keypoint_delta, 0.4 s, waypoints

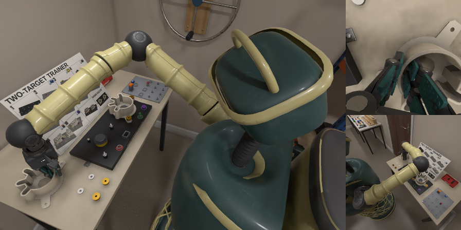R -399 692 344, 0 100 0, -75 0 -66, 12. Base. Camera 737, 7 70 71, 100 -9 0

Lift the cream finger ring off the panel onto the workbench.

R501502501511499510486499488 B500500500
